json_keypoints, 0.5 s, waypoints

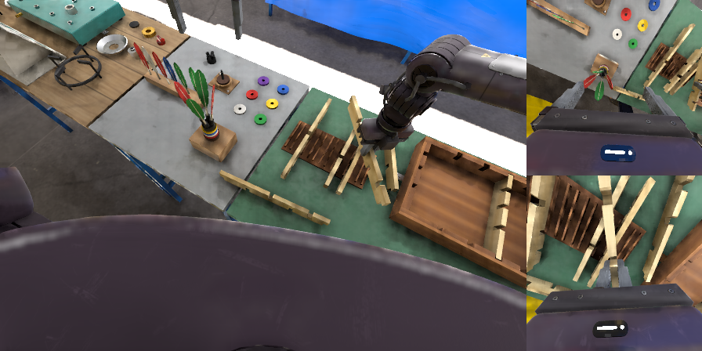R 495 -228 106, 0 0 -100, 24 -97 0, 12. L 564 196 365, 0 0 -100, 0 -100 0, 110. Base. Camera 118 9 656, 42 7 -91, 17 -99 0
{"right": {"points": [495.2, -228.2, 226.3, 491.6, -212.9, 106.3, 499.3, -243.6, 106.3]}, "left": {"points": [564.3, 196.2, 484.5, 564.0, 131.2, 364.5, 564.1, 261.2, 364.5]}, "base": [0.0, 0.0, 0.000]}

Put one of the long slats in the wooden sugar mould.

{"right": {"points": [424.2, -409.9, 223.9, 416.9, -402.7, 103.9, 431.0, -416.9, 103.9]}, "left": {"points": [564.1, 195.8, 484.8, 563.7, 130.9, 364.7, 563.8, 260.9, 364.8]}, "base": [0.0, -0.2, 0.000]}
